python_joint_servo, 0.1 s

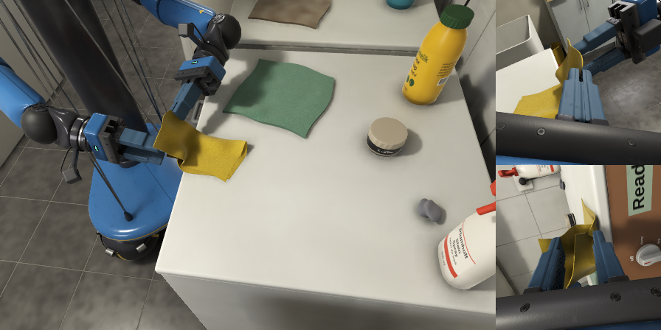R joints -11 -21 114 66 -33 -157, 461 -27 40, 73 65 -18, -16 -10 -98, 36. L joints 7 -19 116 -104 70 -105, 425 53 67, 48 -86 -18, -81 -36 -45, 2. Torso joints 642. Camera 901 -106 554, -48 31 -82, 60 80 -5
right.servo_j([-0.197, -0.372, 1.985, 1.155, -0.574, -2.738])
right.gripper.move(0.036)
left.servo_j([0.120, -0.325, 2.030, -1.815, 1.215, -1.836])
left.gripper.move(0.002)
torso.move(0.642)

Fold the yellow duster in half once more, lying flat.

right.servo_j([-0.206, -0.364, 2.019, 1.010, -0.610, -2.585])
right.gripper.move(0.033)
left.servo_j([0.121, -0.324, 2.029, -1.815, 1.216, -1.836])
left.gripper.move(0.000)
